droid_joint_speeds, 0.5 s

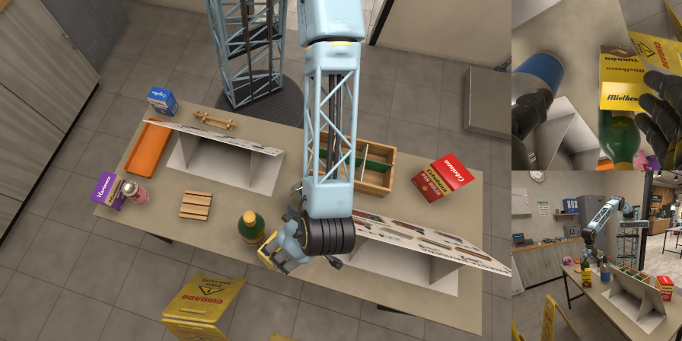R joints 16 76 -14 49 8 64 47, 852 -342 210, -17 -6 -98, 32 -95 0, 105, tips 0 -66 176, 30 63 178, 0 63 178, -30 63 178. Torso joints 735. Camera 937 -462 1003, -36 15 -92, 46 89 -4

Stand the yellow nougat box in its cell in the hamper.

[0.08, 0.13, 0.00, -0.17, 0.00, 0.02, -0.04, 0.31, 0.000, 0.000, 0.000, 0.000, 0.000, 0.000, 0.000, 0.000, 0.000, 0.000, 0.000, 0.000, 0.000]
